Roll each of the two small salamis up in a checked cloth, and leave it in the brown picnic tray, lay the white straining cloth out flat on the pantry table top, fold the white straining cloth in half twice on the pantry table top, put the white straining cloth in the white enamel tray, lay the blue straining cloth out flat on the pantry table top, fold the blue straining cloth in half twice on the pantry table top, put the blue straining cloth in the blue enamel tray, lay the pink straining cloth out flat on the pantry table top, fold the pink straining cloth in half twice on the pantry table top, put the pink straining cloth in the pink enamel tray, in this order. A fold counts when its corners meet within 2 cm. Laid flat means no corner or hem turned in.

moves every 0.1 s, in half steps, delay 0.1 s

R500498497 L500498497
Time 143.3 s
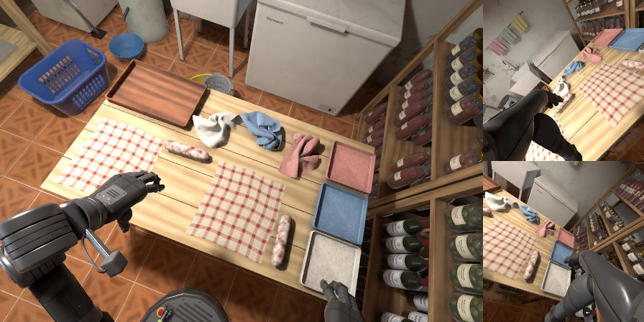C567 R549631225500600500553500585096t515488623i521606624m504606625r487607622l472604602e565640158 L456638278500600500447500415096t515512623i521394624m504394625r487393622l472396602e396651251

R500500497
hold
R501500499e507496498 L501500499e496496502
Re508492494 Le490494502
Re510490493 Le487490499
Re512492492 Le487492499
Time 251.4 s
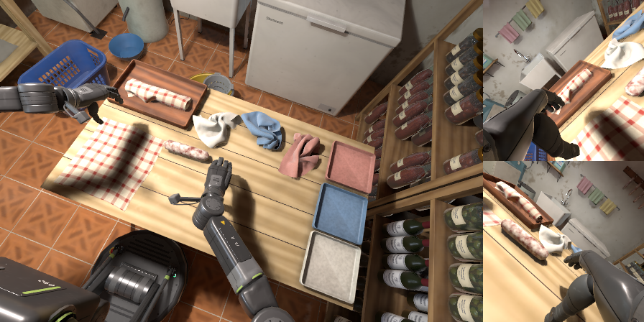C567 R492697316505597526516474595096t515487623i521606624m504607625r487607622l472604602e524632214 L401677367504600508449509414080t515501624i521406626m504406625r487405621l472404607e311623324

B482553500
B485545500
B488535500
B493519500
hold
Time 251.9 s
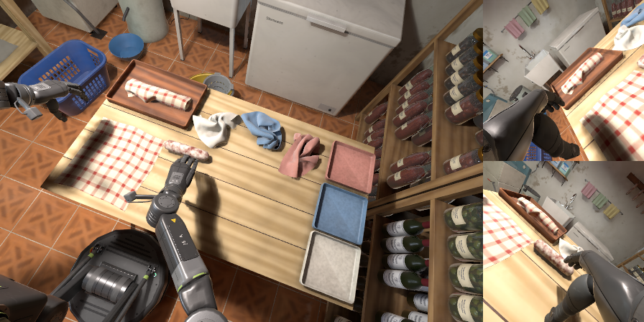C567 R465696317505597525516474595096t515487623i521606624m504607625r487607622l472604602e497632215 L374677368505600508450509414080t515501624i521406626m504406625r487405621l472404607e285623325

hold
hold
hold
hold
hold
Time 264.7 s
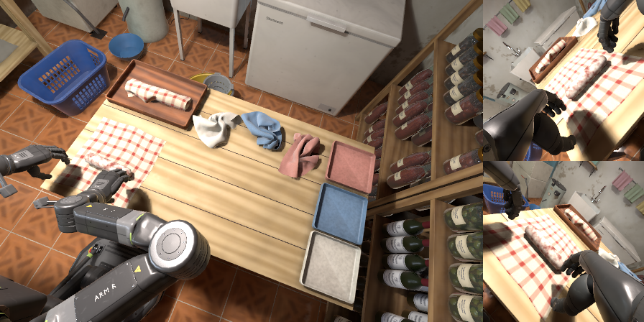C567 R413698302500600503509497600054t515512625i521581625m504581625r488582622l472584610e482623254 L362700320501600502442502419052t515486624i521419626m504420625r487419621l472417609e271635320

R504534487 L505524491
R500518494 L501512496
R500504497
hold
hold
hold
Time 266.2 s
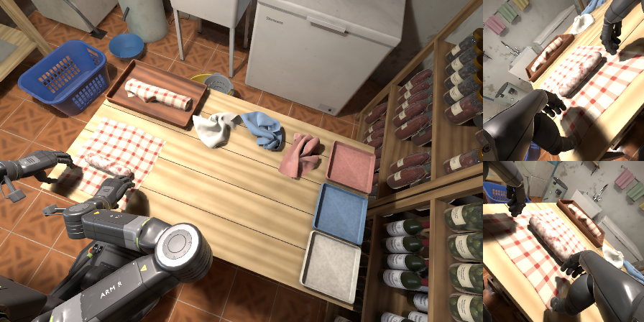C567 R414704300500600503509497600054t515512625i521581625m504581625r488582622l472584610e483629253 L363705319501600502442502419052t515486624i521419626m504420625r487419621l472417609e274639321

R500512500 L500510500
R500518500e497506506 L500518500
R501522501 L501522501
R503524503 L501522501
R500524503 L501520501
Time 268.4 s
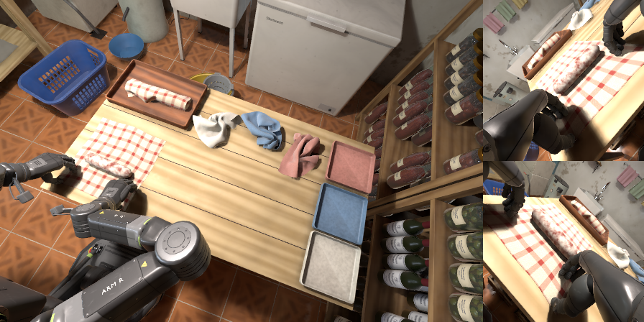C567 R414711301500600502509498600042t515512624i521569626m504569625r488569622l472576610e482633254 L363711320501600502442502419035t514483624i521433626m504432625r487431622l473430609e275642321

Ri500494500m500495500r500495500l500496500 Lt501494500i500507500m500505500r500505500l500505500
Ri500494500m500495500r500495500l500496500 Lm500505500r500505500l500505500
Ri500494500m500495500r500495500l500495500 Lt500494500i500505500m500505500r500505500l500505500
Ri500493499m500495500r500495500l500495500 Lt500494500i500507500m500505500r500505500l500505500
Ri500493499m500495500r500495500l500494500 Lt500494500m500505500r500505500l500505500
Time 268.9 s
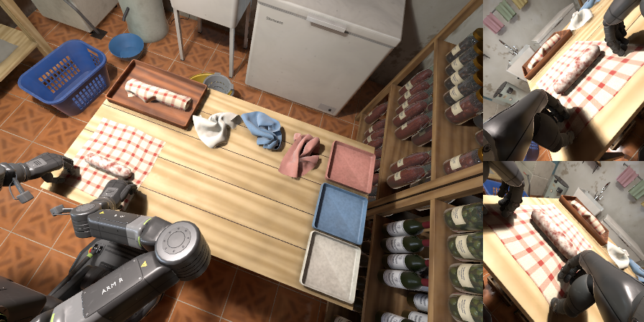C567 R414711301500600502508498600035t515511624i521562626m504561625r488562622l472569610e482633254 L363711320501600502442502419022t515478624i521441626m504440625r487439622l473438609e275642321

Ri500493499m500495500r500495500l500494500 Lt501493500i500507499m500505500r500505500l500505500
Ri500495500m500495500r500495500l500494500 Lt501493500i500508498m500505500r500505500l500505500
R503506500i500495500m500495500r500495500l500494500 Lt501493500i500507498m500506500r500505500l500505500
Ri500495500m500494500r500495500l500494500 Lt500493500m500506500r500505500l500505500
Ri500495499m500494500r500495500l500494500 L500506503t500492500m500506500r500505500l500506500
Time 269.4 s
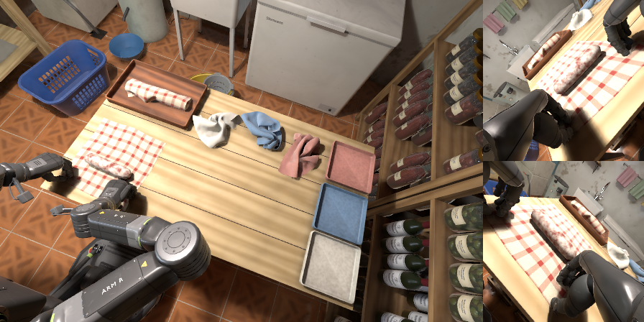C567 R414711301500600502508498600027t515511624i521553626m504554626r488554622l472560610e482633254 L363711320501600502442502419006t515471625i521452625m504448626r487447622l472446609e275642321

Ri500495499m500494500r500495500l500494500 Lt500493500r500505500
Rt500511500i499498499m500499499l500492499 L499506501t500491499
Rt501516499i499497499m500499499 Lt501490499
Rt501516499i499497499m500499499
Rt501513499i500496499m500497500 Lt501491498m500502499
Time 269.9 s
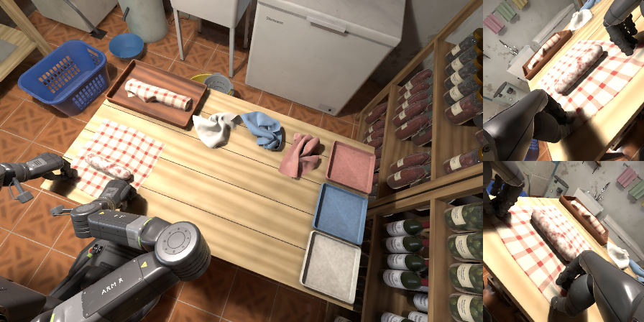C567 R414711301500600502508498600017t515516624i521547624m504549625r488548622l472550609e482633254 L363711320501600502442502419000t514465626i521452625m504453626r487453622l472451609e275642321

R501504501t500508500m500496500 L500504503t501488496i500503499m500503498
R501498501t500507499 L500498503t501488496
R500490503t500506500 L502490504
R500484503t500505499 L502482504
R500478503 L501476501
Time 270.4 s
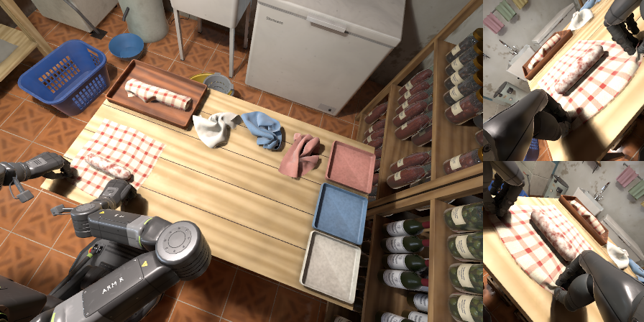C567 R414711302500600502509498600000t516529623i521544623m504545625r488547622l472549609e483633254 L363710321501600502442502419000t514458624i522451625m504454625r487453622l472451609e275642321

R501476501t500504499m501499499 L501476499
R501476501 L501478499
R500484500 L500484500
R500490500 L500490500t501497499i499502499m500499499r500498500l500499500
Lm500497499r500496500l500496500
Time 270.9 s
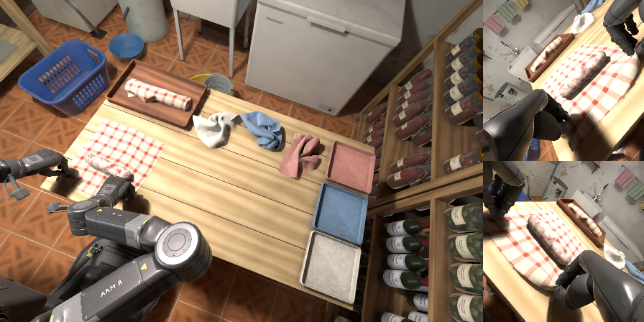C567 R414706302500600503509497600000t516530623i521544624m504546625r488547622l472549609e483630253 L364705321501600502442502419000t514458624i522450625m504454625r487453622l472451609e274639321

Lt501496499
Lt501494498i499504499m501499500
hold
L498498496500498500500r500499500l500499500
L491502481500490500500t501501500i500498500m500495501r500494500l499494501
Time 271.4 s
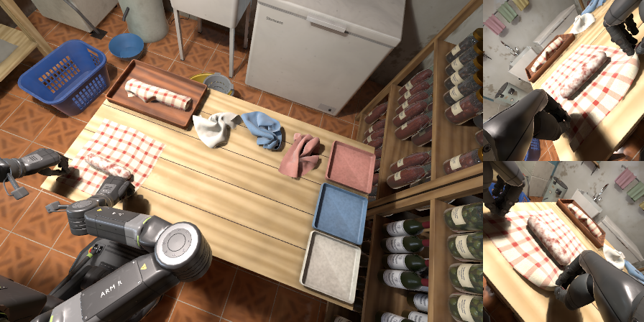C567 R414706302500600503509497600000t516530623i521544624m504546625r488547622l472549609e483630253 L364705321501600502442502419000t514457624i521449626m504451625r487449622l473448609e274639321

L486506465500484500500t501513501i500487501m499483502r500489500l498486501
L489506471500486500500t501521501i501479500m500480501r500479500l499483500e512510505
Lt501519500i500481500m500486499
Li500487499m500490499r500488500l501492499
L499498499l501493499
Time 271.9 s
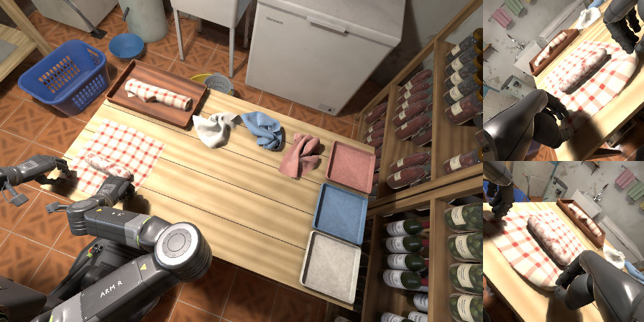C567 R414706302500600503509497600000t516530623i521544624m504546625r488547622l472549609e483630253 L362706316501600502449502414022t515472625i521435626m504434626r487434622l471433610e276641322

Li500498499
hold
L501504499
L500514497
L500522497
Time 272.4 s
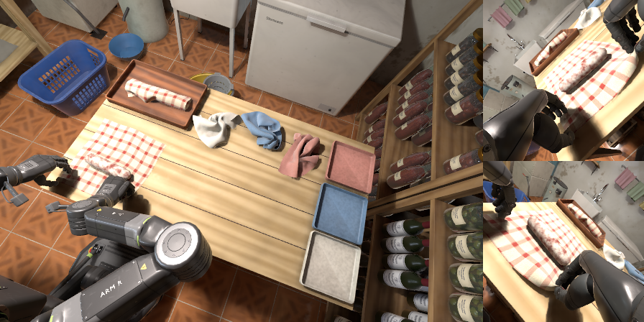C567 R414706302500600503509497600000t516530623i521544624m504546625r488547622l472549609e483630253 L362706316501600502450502414037t515479624i521427625m504427626r487426622l472424609e276641322

L500526497
L500520497
L499510499
L499502499
hold
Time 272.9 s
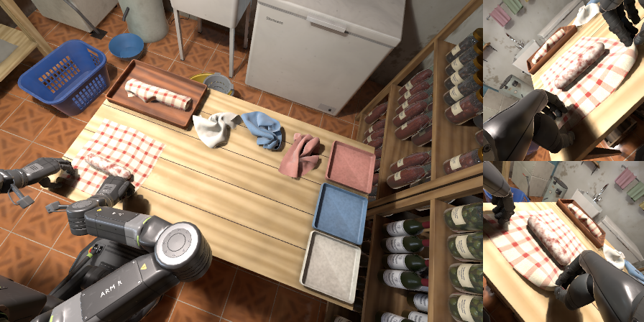C567 R414706302500600503509497600000t516530623i521544624m504546625r488547622l472549609e483630253 L362711316501600502449502414038t515479624i521427625m504427625r487426622l472424609e276644322

hold
Lt500496501i500505500m500505500r500506500l500506500
hold
Lt500495500m500505500r500506500l500506500
Lt500494500i500505500m500506500r500506500l500505500
Lt500493500m500505500r500506500l500505500
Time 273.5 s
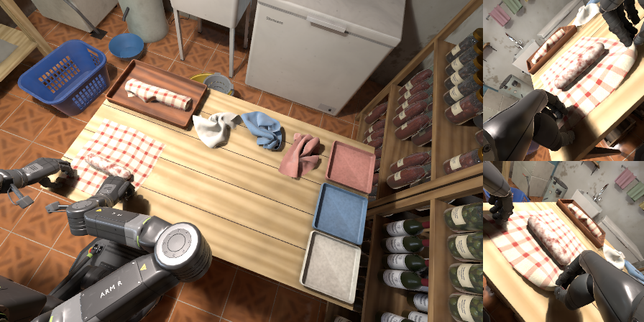C567 R414706302500600503509497600000t516530623i521544624m504546625r488547622l472549609e483630253 L362711316501600502449502414031t515478625i521431625m504432625r487432622l472430609e276644321

Li500505500m500506500r500506500l500505500
Lt500492499i500505500m500506500r500506500l500505500
L499504501503500500500t500490499i500505500m500506500r500506500l500505500
Li500505500m500506500r500506500l500505500
Lt500493500i500505500m500506500r500506500l500505500
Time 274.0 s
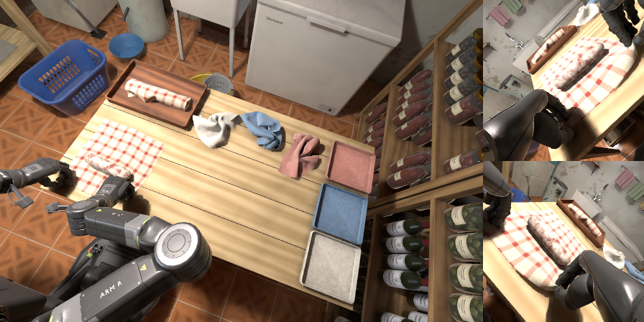C567 R414706302500600503509497600000t516530623i521544624m504546625r488547622l472549609e483630253 L362711316501600502449502414018t515473625i521439625m504441626r487441622l472437609e276644321

Lt500493500i500505500m500506500r500506500l500505500
Lt500492499i500505500m500506499r500506500l500505500
Lt500490499i500505500m500506500r500506499l500505500
Lt500490499i500506500m500506500l500505500
Li500506499l500505500
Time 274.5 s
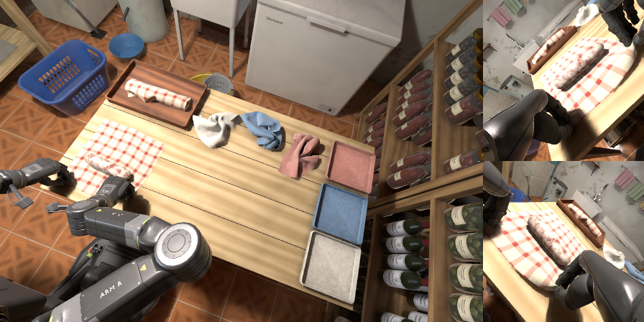C567 R414706302500600503509497600000t516530623i521544624m504546625r488547622l472549609e483630253 L362711316501600502449503414003t515465625i521446626m504449625r487450622l472445609e276644321

Lt501491499i500507498l500504500
Lt501490499
Lt501491499i500503499
Lt501490496i499502499m500503498
Lt501485495i499504499m501504498
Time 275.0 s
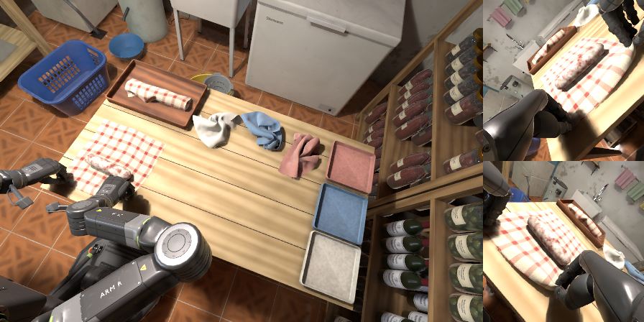C567 R414705302500600503509497600000t516530623i521545624m504546625r488547622l472549609e483630253 L362711316501600503449503414000t514462626i521452625m504452627r487452621l472451609e276644321

Lt502481494i499507497m501505497
hold
hold
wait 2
L500500503500502500500
L502494507500504500500
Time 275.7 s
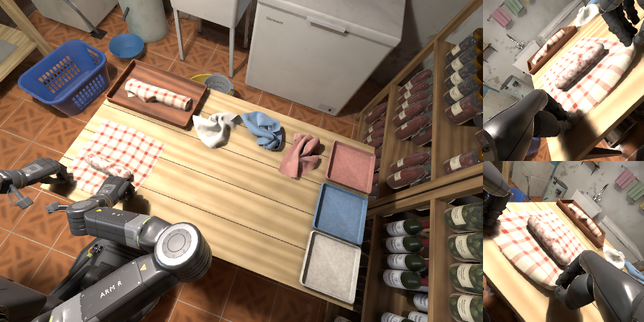C567 R414706302500600503509497600000t516530623i521545624m504546625r488547622l472549609e483630253 L362711316501600503449503414000t515459626i522451625m504451626r487452621l472451609e276644321

L503486511500506500500
L505478513500508500500
L506476511500508500500
L506476511500508500500
L506480508500506500500
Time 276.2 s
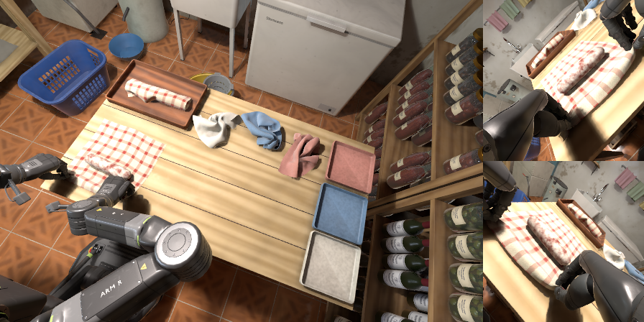C567 R414706302500600503509497600000t516530623i521545624m504546625r488547622l472549609e483630253 L363708319501600502445503417000t515458626i522451625m504451626r487452621l472451609e275641321

L503486506500504500500
L501494501
hold
hold
hold
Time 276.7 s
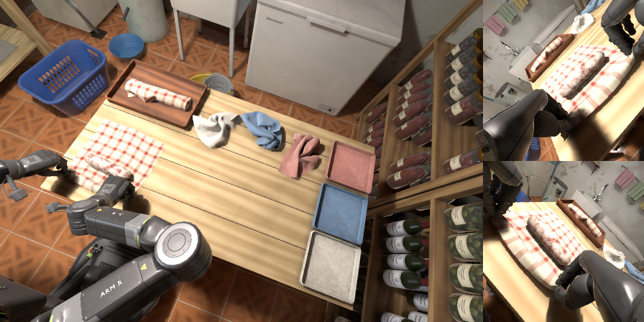C567 R414706302500600503509497600000t516530623i521545624m504546625r488547622l472549609e483630253 L363705320501600502442502419000t515458626i522451625m504451626r487452621l472451609e274639321

R499490499t500507498i499496498m500498498e497488503 L502490507t501483494i498509497m500506497
R500480500499500499500t500510497i499495498m500497498 L505482515499500501500t501482494e506482503
R500472500497500500500t501511497 L511472524t501482493i498510496e506472505
R501466501496500502500 L514468526497500503500i499511496e507470507
R505466507494500500500 L514468532494500503500e510474504
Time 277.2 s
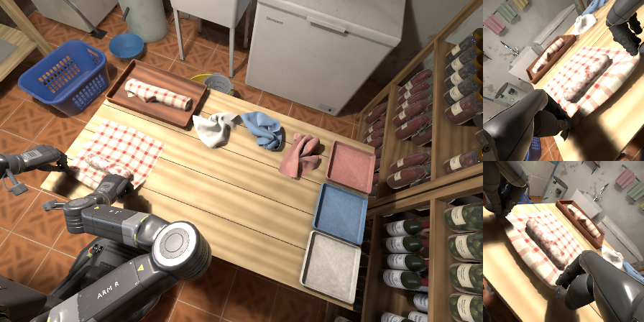C567 R414702303500600501509499600000t516531623i521544624m504545625r488547622l472549609e483627253 L365701324500600501442501419000t514457625i520449626m503451626r487452621l472451609e275636322

R506466517492500500500 L515468533493500505500t503484494e512472505
R510468528489500500500 L514468535492500506500
R513472533489500500500 L514472535492500506500
R514476538489500500500 L514476538490500507500t501501500i499500500m501497500r500497500l500498500
R514482540487500502500 L516482539490500507500l500497500
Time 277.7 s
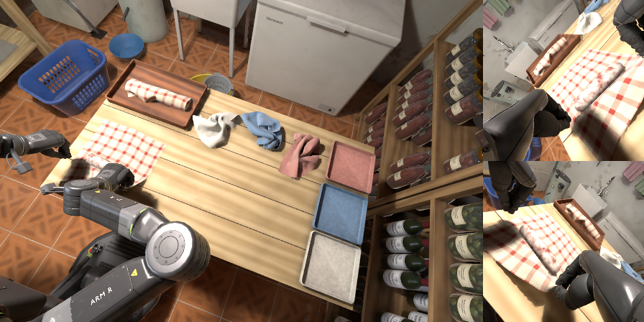C567 R416694309500600493509507599000t516531623i521545624m504546625r488547622l472549609e482619253 L368694333495600494442493419000t514456625i521450626m503453626r487452621l472451609e278629323

R514488543486500501500 L517488540490500507500l500497500
R516496545486500501500 L517496543488500508500t501498499i500501499
R514506540485500502500e481494523 L516508542486500509500t501494498i500503499m500500499
R511518538482500502500 L514518538485500511500t502492497i500504498m500501499
R513526533482500502500 L511528532485500511500t502488496i500506498m500502499e541502511
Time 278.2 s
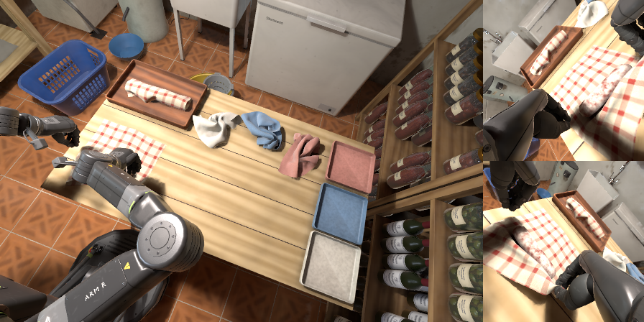C567 R420694319498598479508521597000t516531623i521545624m504545625r488547622l472549609e479616257 L373694343488598483443479420000t514458625i521449626m504450625r487450621l472447609e285627325

R510534528483500501500 L510532528486500512500t502488496m500503499e537508510
R508538524485500502500 L509536522488500510500t502487496i499507498e536516508
R506540520486500501500 L508540518489500509500t502491497i499506498m500502499e539522508
R506528517490500502500 L506528517492500506500t501494498i499505498
R505520510493500499500 L503520511494500503500t501497499i500503499m500501500
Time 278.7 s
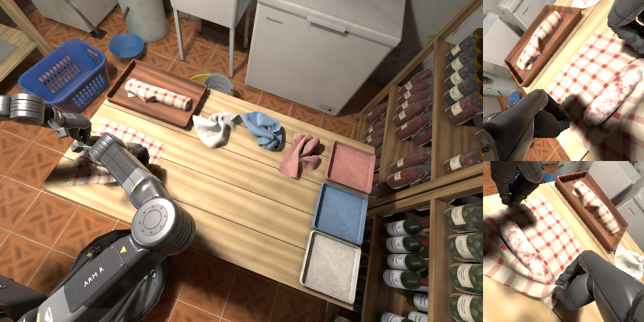C567 R423703326497594465508535593000t516531623i521545624m504545625r488547622l472549609e474621264 L375703350479593471446464424000t514457624i521449626m504450625r487450621l472447609e295630328

R503508506497500500500 L503506506t502495498m500501499
L500500500t502495499
hold
Lt502493498i499502499
Lt502495498
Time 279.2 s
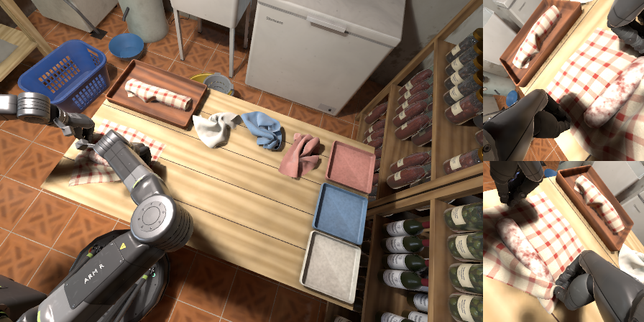C567 R423705327497593463508537592000t516531623i521545624m504545625r488547622l472549609e472623266 L375705351478593470446463425000t514458625i521450625m504450625r487450621l472447609e297632328

Lt502495498
Lt502492498i500502499
Lt502490497i500503499m501501500
hold
Lt502494498i500501500
hold
R501494499m500498499l500501501 L500496500m500500499r500499500l500499500
R507486501t500505499i500503501m500505500r499506500l499507501 L496486504t501501499i500496500m499495500r500494501l499494501
R511476502503500500500t500499500i501516502m500516501r499513500l499513501 L492476512503500500500t501511500i500488500m500490500r500488501l499488501
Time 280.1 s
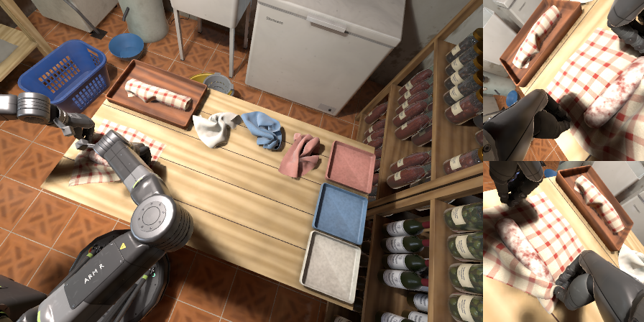C567 R423705327497593463508537592000t516531623i521545624m504546625r488547622l472549609e472623266 L375705351478593470446463425000t514458625i521449626m504450625r487449621l472447609e297632328

R514466505507500498500t499495501i500521502m500520501r500517501l500518500 L485466516506500497500t501515500i501484500m500486501r500485500l500486500
R513460504510500498500t499493501i500519501r501511500 L484458515508500494500t501514500i500485500m500487500
R513458504511500500500i500511500m500509500r500509499l501508499 L482454516510500493500i500492499r500493500l501494499
R513458501513500498500m500503500r500505499l500504499 L482456516510500493500t500503500
R510462498515500498500l500502500 L478460515512500492500m500499500l500498500
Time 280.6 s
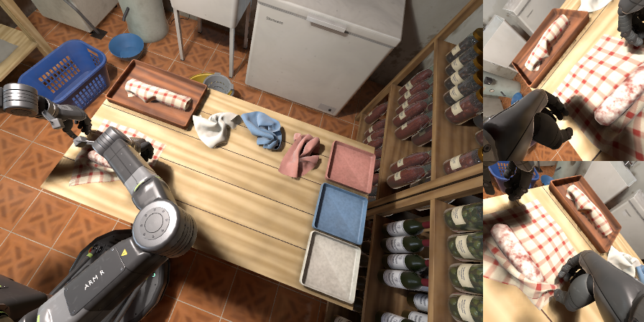C567 R426697329497595468508532595024t515527624i521566626m504566626r488564622l472568609e475619262 L372696355481595475445468423024t515473624i522433626m504434625r487433622l472432609e292628327

R504466493515502498500e513478477 L474462511512500492500
R496472483518504498500 L465466508514500491500e450484484
R489478474521504498500t500501500 L459470506515500489500
R485480469524504498500 L456474503517500488500
R485482469524504498500 L456476503517500488500
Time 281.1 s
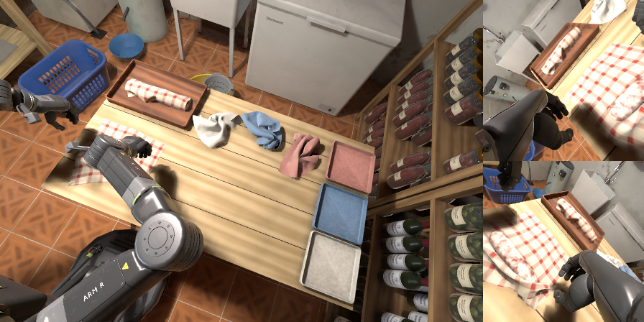C567 R427689327499599484510516598026t515526624i521567626m504567626r488568621l472570609e479614256 L365688359489598486443482420026t515474624i521433625m504432625r487432622l472430609e280625324

R486480471524504498500 L456474503515500489500
R488484472521502498500 L459476503514500491500
R489488479515502498500 L469482504511500491500
R494492486510502498500 L479488502508500494500
R495494493
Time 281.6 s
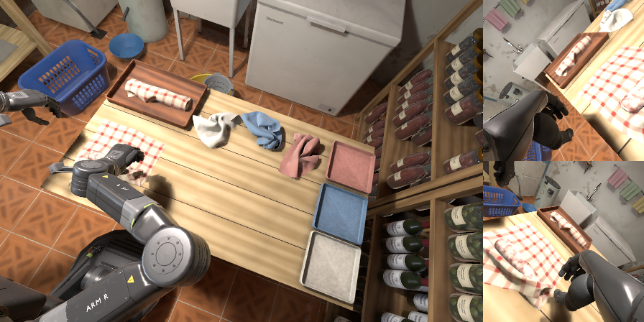C567 R424685321501600502513498599026t515527624i521567626m504567626r488568621l472570609e483615251 L355683361498600498442497419026t515474624i521433625m504432625r487432622l472430609e266626317

R498498496501500501500
hold
hold
hold
hold
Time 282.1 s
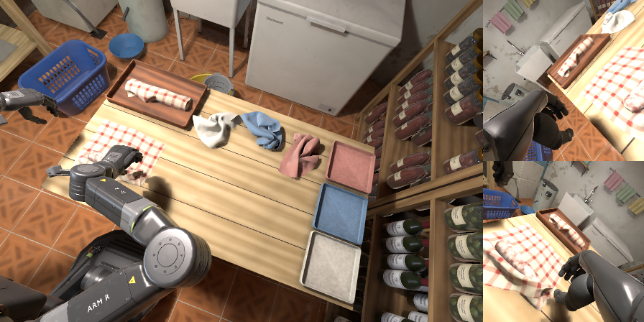C567 R423685321500600505514495599026t515527624i521567626m504567626r488568621l472570609e483615250 L354682361499600500442500419026t515474624i521433625m504432625r487432622l472430609e265626316

hold
R503498497 L500496497
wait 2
R500498497 L500498497
hold
Lt500501500i500498500m500499500r500499500l500499500
L508502486500496500500t500507500i500493500m500493500r500493500l500493500
L517504470500490500500t500509500i500491500m500491500r500491500l500491500
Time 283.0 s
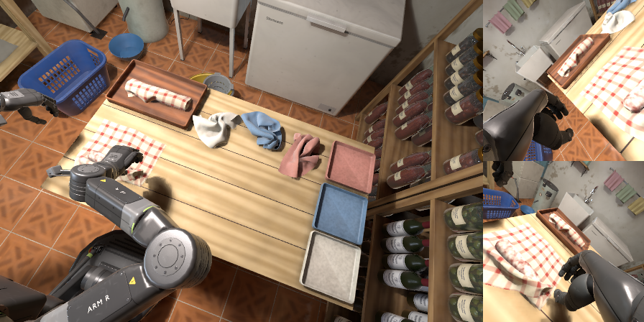C567 R423685320500600505514495599026t515527624i521567626m504567626r488568621l472570609e483615250 L354682361499600500442500419026t515474624i521433625m504432625r487432622l472430609e265626316

L529510451501484499500
L539514438501478499500
L544516432501476499500e549500526
L545514430501476501500
L543514430501476501500
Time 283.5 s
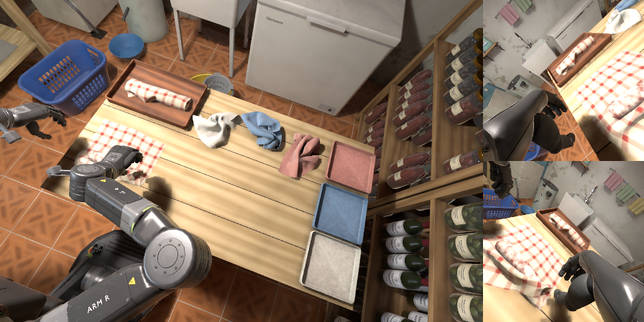C567 R423685320501600505514495599026t515527624i521567626m504567626r488568621l472570609e483615250 L361685349500600501455501411044t515482624i521424625m504424625r487423622l473421609e271627320

L543512430501476499500
L542518428501474499500
L541520429501476499500
L538528435500478500500
L532538442500478500500e588524513
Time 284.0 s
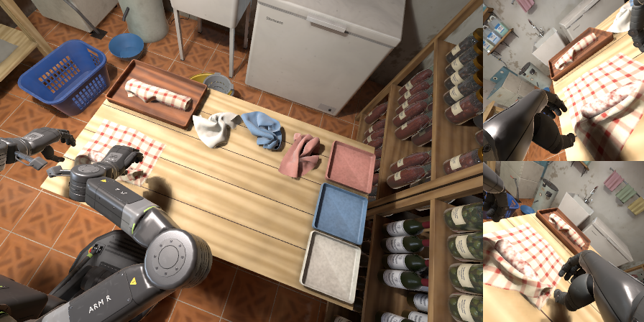C567 R423685320500600505514495599026t515527624i521567626m504567626r488568621l472570609e483616250 L372690332500600503475503403044t515483624i521424625m504423625r487423622l473421609e290629327

L525550452500480500500
L521560460500484500500
L512558473
L502544486500496500500
L498524496
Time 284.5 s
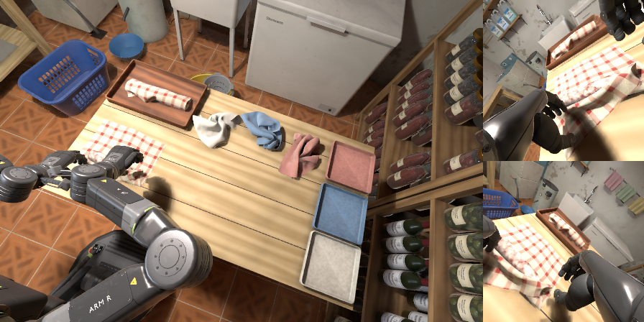C567 R424685320500600505514495599026t515527624i521567626m504567626r488568621l472570609e483616250 L379703320500600503490503401044t515483624i521424625m504423625r487423622l473421609e307639329

hold
L499500499
hold
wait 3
L497498500
hold
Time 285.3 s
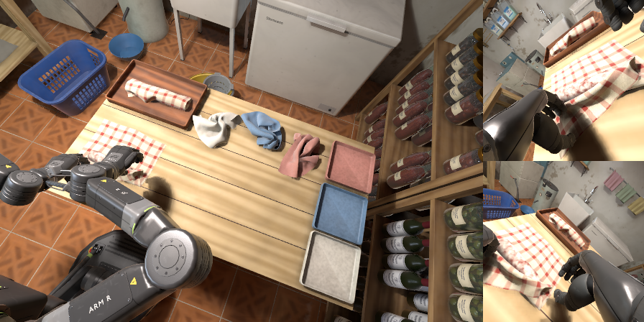C567 R423685320500600505514495599026t515527624i521567626m504567626r488568621l472570609e483615250 L379706320500600503491503400044t515483624i521424625m504423625r487423622l473421609e308641329

hold
L499502499
L499508499
L499514499
L497516500
L496516499e504504498
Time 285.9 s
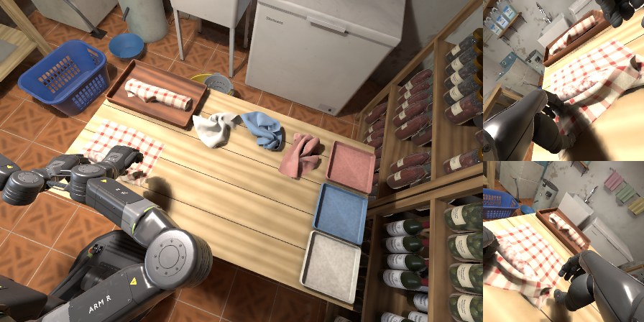C567 R423685320500600505514495599026t515527624i521567626m504567626r488568621l472570609e483615250 L379708320500600503491503400044t515483624i521424625m504423625r487423622l473421609e308642329

L496516499
L499512499
L499510499
hold
hold
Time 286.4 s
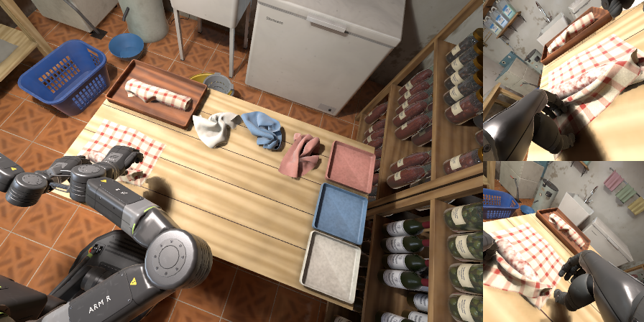C567 R423685320500600505514495599026t515527624i521567626m504567626r488568621l472570609e483615250 L378711320500600503491503400044t514482624i521424625m504423625r487423622l473421609e308643328

Lt501497500i500502500m500503500r500503500l500502500
Lt501491500i500508500m500508500r500509500l500508500
Lt501488500i500512500m500512500r500513500l500512500
Li500510500m500510500r500506500l500510500
Lt501494499i499502499m500501499r501504500l500505500
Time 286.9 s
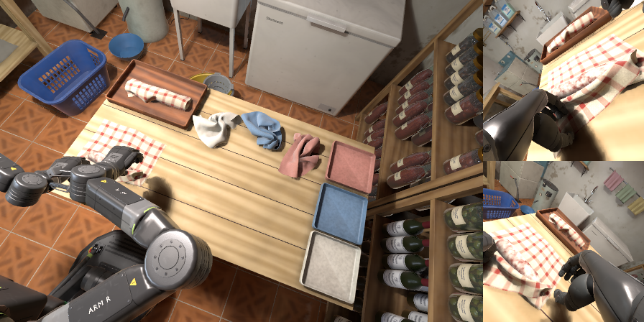C567 R423685320500600505514495599026t515527624i521567626m504567626r488568621l472570609e483616250 L378711320500600502491502400029t514477624i521433625m504433625r487433622l472430609e308643328

Lt502487497i499505499m500502499r500505500l500505500
Lt502482495i499507498m500504499
Lt502484496m500505499
Li500505499r500503500l500502500
Li500504500m500503500r500503500l500503500
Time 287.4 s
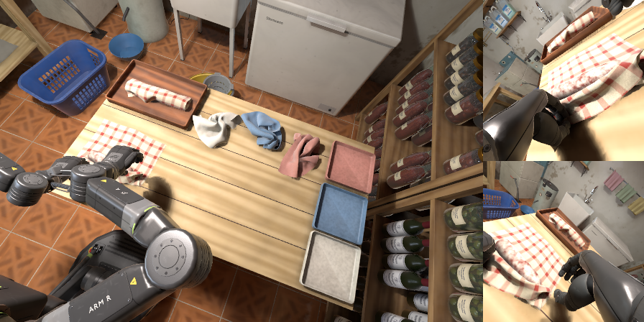C567 R423685320500600505514495599026t515527624i521567626m504567626r488568621l472570609e483616250 L378712321500600503491503400003t516458620i520441623m504438624r487439622l473437609e308644328

Li500503500
Lt500500501i500502500r500502500l500502500
Lt500502501i500501500r500502500l500502500
Lt500503502i500500501r500503500l500503500
Lt500496499i500503499m500502500
Lt501489496i500506498m500504499
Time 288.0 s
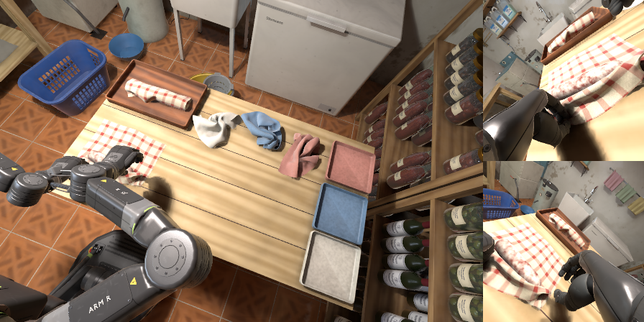C567 R423685320500600505514495599026t515527624i521567626m504567626r488568621l472570609e483615250 L378712321500600503491503400002t516459621i520443624m504441624r487443622l473441609e308644328

Lt501488496i500507498m500505499r500501500l500501500
Li500507498r500501500l500501500
Lr500502500l500502500
Lt501489495i500509497m500502499r500502500l500502500
Lt501488495m500502500l500502500
Lr500501499
